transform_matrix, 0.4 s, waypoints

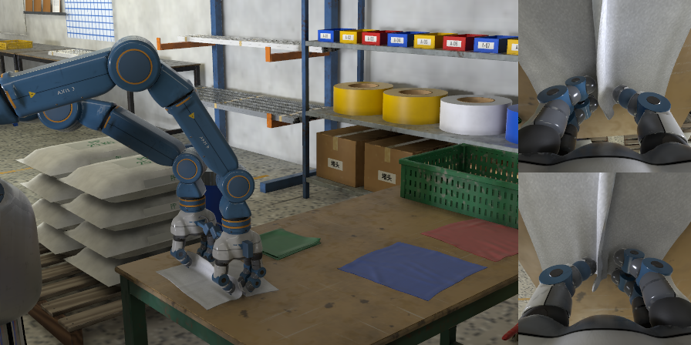R 477 -414 27, 0 0 -100, 100 -8 0, 19, tips 0 -21 116, 15 20 117, -15 20 117. L 492 -230 26, 0 0 -100, -100 8 0, 18, tips 0 21 116, 15 -20 117, -15 -20 117. Camera -348 -1527 633, 60 76 -26, 78 -63 -2
right matrix: 0.080 0.997 0.002 0.477 0.997 -0.080 0.001 -0.414 0.001 0.002 -1.000 0.027; gripper: 0.019; thumb: 0.000 -0.021 0.116; index: 0.015 0.020 0.117; middle: -0.015 0.020 0.117
left matrix: -0.080 -0.997 0.001 0.492 -0.997 0.080 0.000 -0.230 0.000 -0.001 -1.000 0.026; gripper: 0.018; thumb: 0.000 0.021 0.116; index: 0.015 -0.020 0.117; middle: -0.015 -0.020 0.117

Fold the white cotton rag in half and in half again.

right matrix: 0.080 0.997 0.002 0.477 0.997 -0.080 0.001 -0.414 0.001 0.002 -1.000 0.025; gripper: 0.026; thumb: 0.000 -0.025 0.116; index: 0.015 0.023 0.117; middle: -0.015 0.023 0.117
left matrix: -0.080 -0.997 0.001 0.492 -0.997 0.080 0.000 -0.230 0.000 -0.001 -1.000 0.024; gripper: 0.026; thumb: 0.000 0.024 0.116; index: 0.015 -0.024 0.117; middle: -0.015 -0.023 0.117
